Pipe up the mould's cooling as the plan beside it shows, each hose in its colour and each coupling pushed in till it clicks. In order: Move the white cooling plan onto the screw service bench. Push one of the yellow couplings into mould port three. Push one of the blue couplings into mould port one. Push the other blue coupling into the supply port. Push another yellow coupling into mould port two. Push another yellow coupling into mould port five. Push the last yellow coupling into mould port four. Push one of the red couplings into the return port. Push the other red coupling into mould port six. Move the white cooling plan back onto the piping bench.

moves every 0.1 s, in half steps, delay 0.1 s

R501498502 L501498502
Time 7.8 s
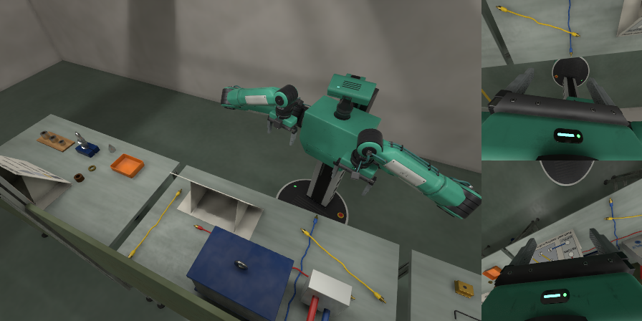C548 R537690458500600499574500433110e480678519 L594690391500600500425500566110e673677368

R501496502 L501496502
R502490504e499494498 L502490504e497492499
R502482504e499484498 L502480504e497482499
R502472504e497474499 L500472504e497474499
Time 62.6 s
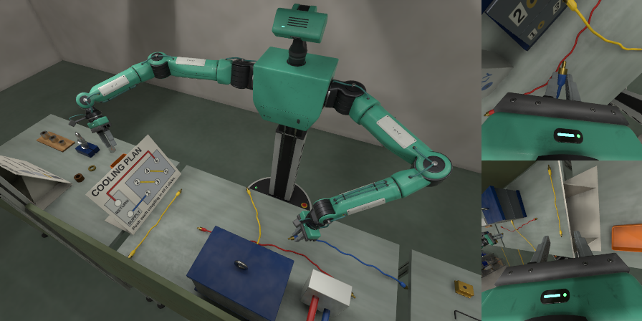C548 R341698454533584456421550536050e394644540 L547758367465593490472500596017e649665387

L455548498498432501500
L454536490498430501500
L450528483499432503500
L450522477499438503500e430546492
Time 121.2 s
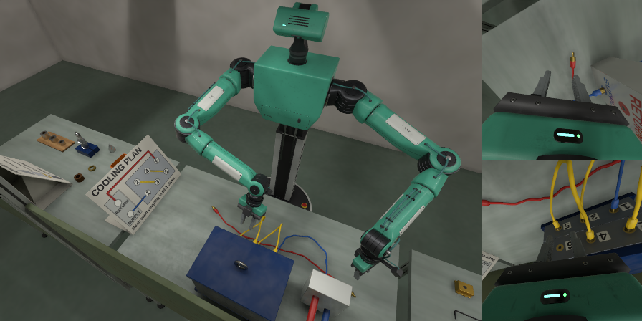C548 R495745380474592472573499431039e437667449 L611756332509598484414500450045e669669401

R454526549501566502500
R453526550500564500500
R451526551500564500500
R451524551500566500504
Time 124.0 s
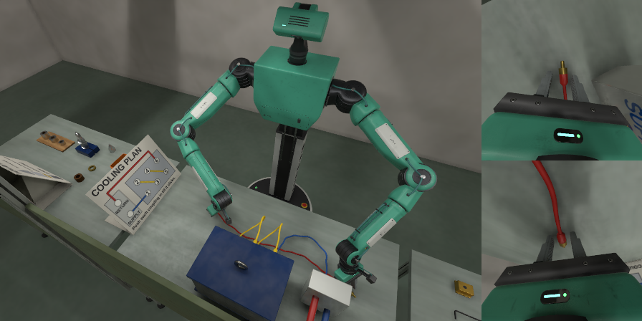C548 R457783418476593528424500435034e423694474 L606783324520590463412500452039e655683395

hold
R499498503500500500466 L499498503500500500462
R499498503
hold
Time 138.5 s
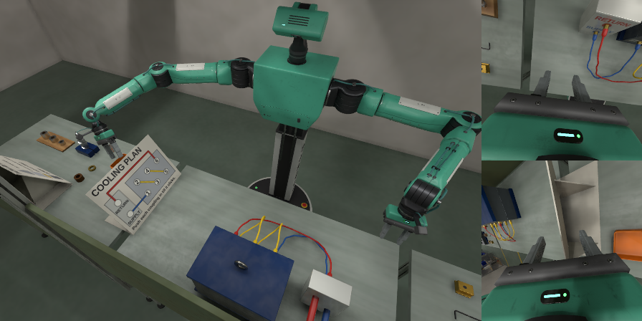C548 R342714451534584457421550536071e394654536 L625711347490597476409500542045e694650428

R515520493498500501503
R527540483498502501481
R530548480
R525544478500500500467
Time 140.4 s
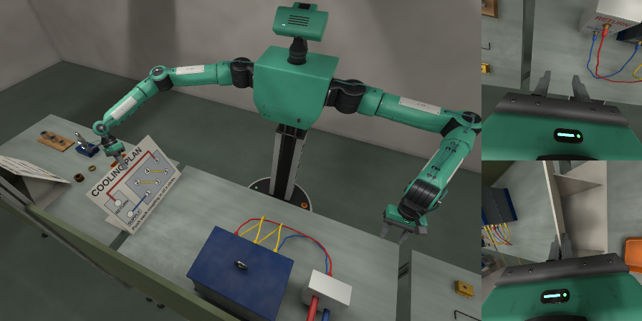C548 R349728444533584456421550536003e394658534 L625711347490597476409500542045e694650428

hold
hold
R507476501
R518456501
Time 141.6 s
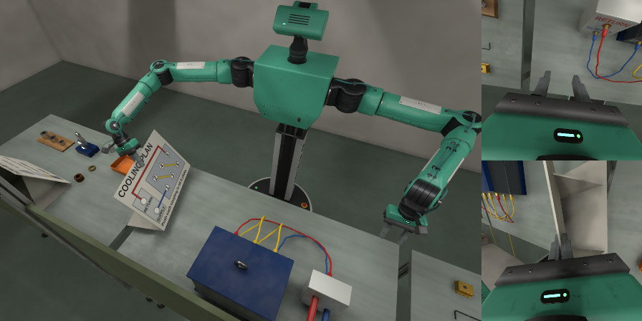C548 R378719439546584472413550506003e394654536 L625711347490597476409500542045e694650428

R579492481499448498500
R582494482497448499500
R585498483499448498500
R582496482499448498500
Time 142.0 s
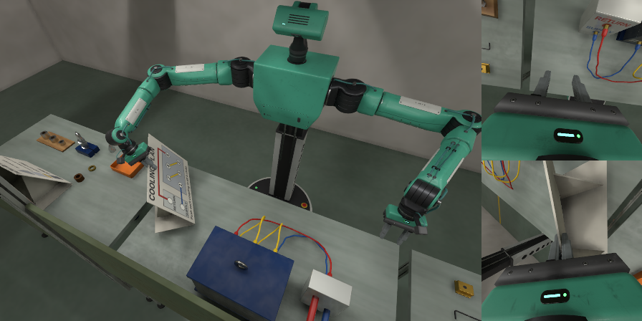C548 R395718435554584492418550471003e394655526 L625711347490597476409500542045e694650428

R585496483498448496500
R586496485498448496500e506498436
R588500486501448497500
R587500482500448500500
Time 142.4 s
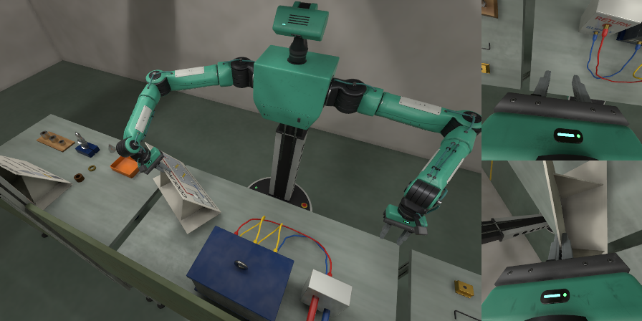C548 R413719431553584514436550442003e395655514 L625711347490597476409500542045e694651428

R590506476499450498500
R593514473499456498500
R591522467501472497500
R588526462501486497500
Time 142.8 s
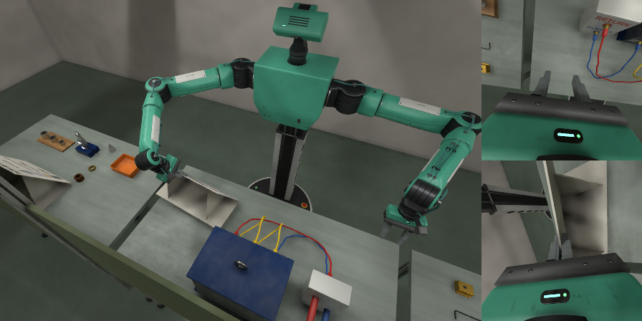C548 R433721425545584531460550423003e399657498 L625711347490597476409500542045e694651428

R582522463e526514437
R575512466e524508447
R563506474e522506452
R553502480
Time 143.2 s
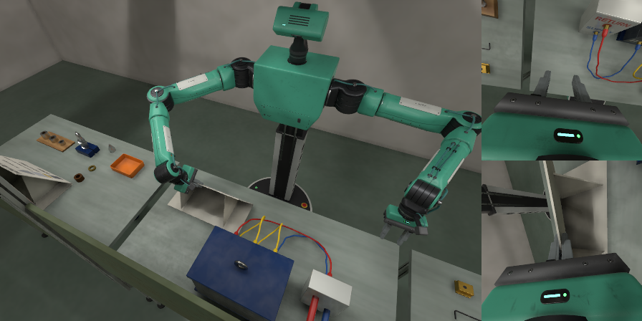C548 R450726416545583532463550422003e403660487 L625711347489597476409500542045e694650428

R539500484
R528502489
R514502496
R504498500
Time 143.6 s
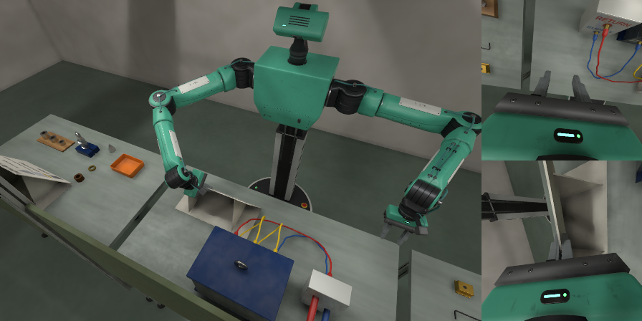C548 R458727413544584533463550422003e406661482 L626711347489597476409500542045e694651428

hold
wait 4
R497498503
hold
hold
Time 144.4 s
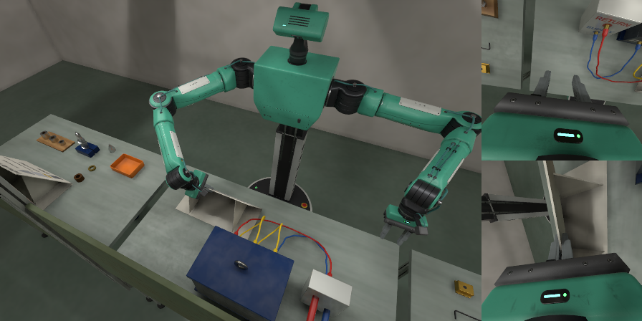C548 R458727412544584533463550422003e406661482 L626711347489597476409500542045e694651428

hold
R499500503500500500540
R499500503500500500540
R500498504500500500533
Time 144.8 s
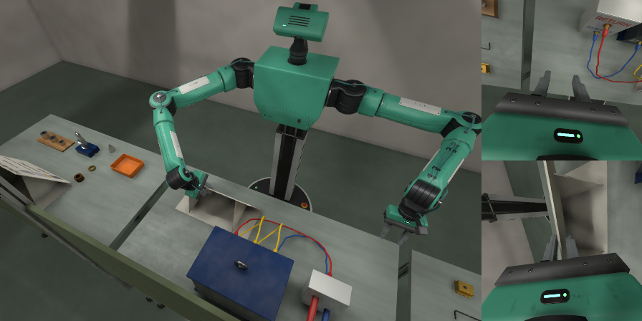C548 R458727412544584533463550422039e406661482 L626711347489597476409500542045e694651428

hold
hold
hold
R492486497
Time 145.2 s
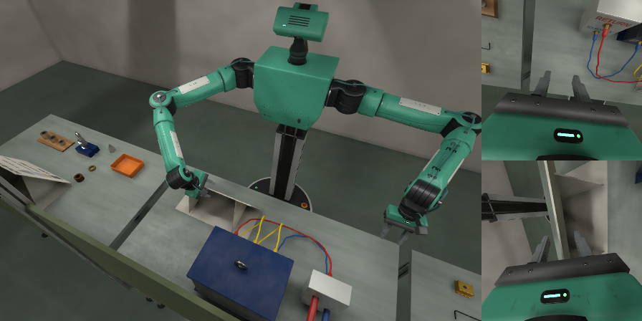C548 R458727413544584533463550422050e406661482 L626711347489597476409500542045e694651428

R479460488
R469432479
R462410475
R465400476
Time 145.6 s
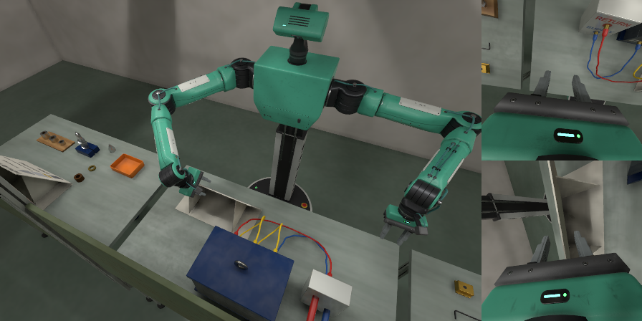C548 R452714408544584532463550422050e406655481 L625711347489597476409500542045e694651428

R472402482
R482412489e508460488
R486424493e506462489 Le498496495
R492446497
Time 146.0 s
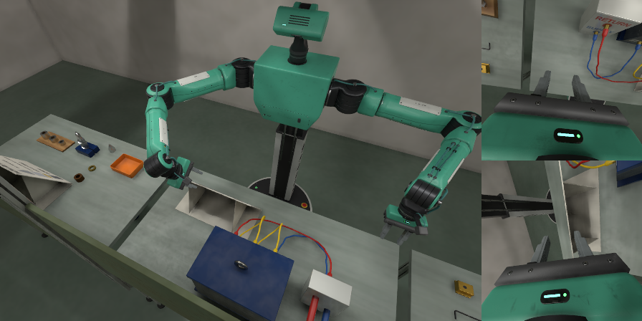C548 R448695405544584532463550422050e407647480 L625711347489597476409500542045e694650428

R496476502
hold
hold
hold
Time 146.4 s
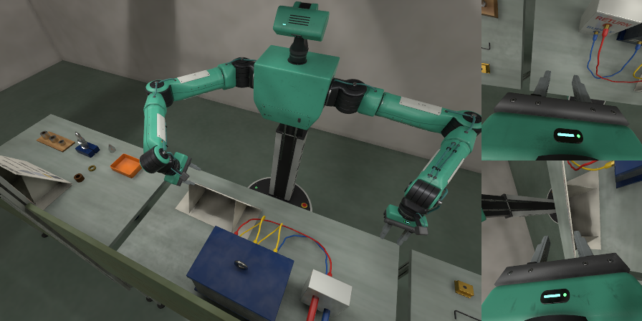C548 R447692405544584533463550422050e407645480 L625711347489597476409500542045e694650428

hold
hold
hold
hold
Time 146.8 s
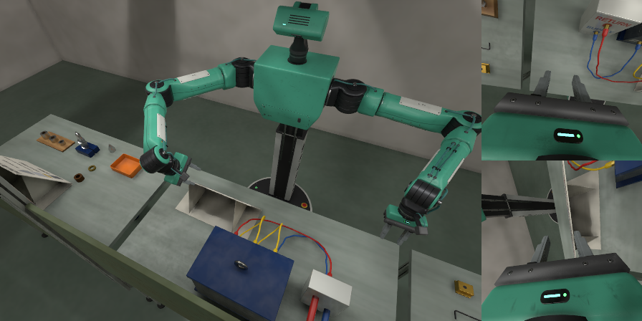C548 R447692405544584533463550422050e407646480 L626711347489597476409500542045e694650428

hold
hold
hold
hold
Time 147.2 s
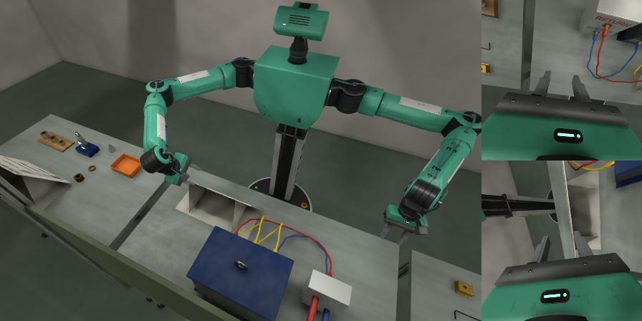C548 R447692405544584533463550422050e407646480 L626711347489597476409500542045e694650428

done
